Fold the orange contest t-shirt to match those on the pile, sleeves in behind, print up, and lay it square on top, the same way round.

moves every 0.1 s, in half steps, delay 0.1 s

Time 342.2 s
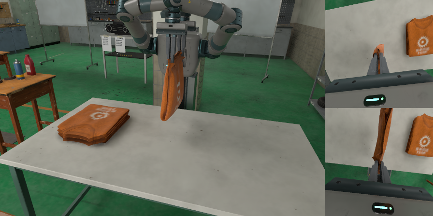C524 R516558558497600491404500530008e441503595 L501558510497600492404500528007e576512553

B486428499
B486430499
B486433499
B487436499
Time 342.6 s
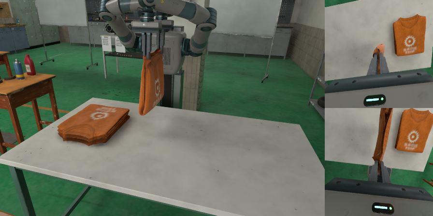C524 R489558572497600491405500530008e414503609 L474558524497600492404500529007e549512567

B488440499
B489443499
B490447499
B491452499
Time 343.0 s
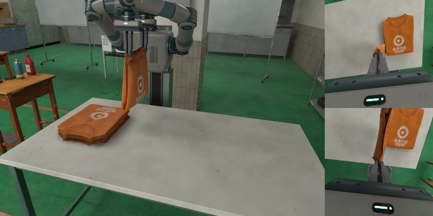C524 R467558584497600491405500530008e392503621 L452558535497600492404500529007e527512578

B492458499
B493463500
B493468500
B494473500
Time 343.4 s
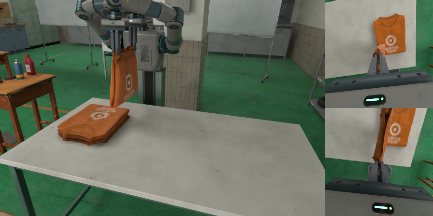C524 R453558591497600491405500530008e378503628 L437558543497600492404500529007e513512586

B496479499
B498486500
B498492500
hold
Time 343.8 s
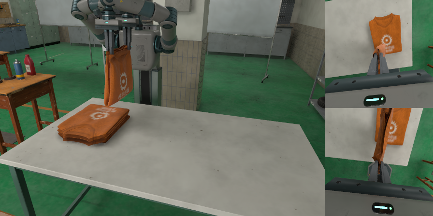C524 R446558594497600491405500530008e372503632 L431558546497600492404500529007e507512589

hold
hold
hold
hold
